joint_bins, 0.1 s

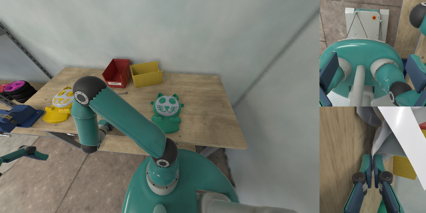R joints 3 39 129 -96 87 77, 406 -419 923, 6 -92 -38, 3 -38 93, 2. L joints -50 29 67 -13 99 50, 367 -56 1204, 0 0 -100, 0 -100 0, 96. Torso joints 528. Camera 68 -75 1498, 6 -61 -79, -100 -9 0

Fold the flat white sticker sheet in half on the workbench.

128 128 128 128 128 128 36 128 128 128 128 128 128 255 128
